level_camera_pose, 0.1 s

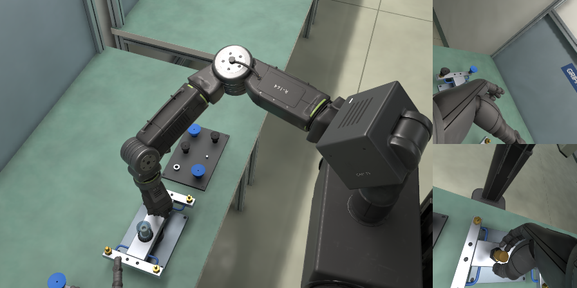R -144 1018 590, -26 92 31, 59 40 -70, 29, tips 12 19 105, 20 60 105, 5 60 105, -8 34 56, -18 33 50. L -214 807 311, -43 6 90, 81 -41 41, 81, tips 13 10 103, 18 -89 104, 3 -89 105, -11 -90 102, -24 -88 86. Base. Camera 1942, 1 79 61, 100 -1 0
R464754397474592531559540430029t500500500i500500500m500500500r500500500l500500500 L446702328457506590581459541081t500500500i500500500m500500500r500500500l500500500 B500500500

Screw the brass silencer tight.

R464754398461592508590540482029i500499500
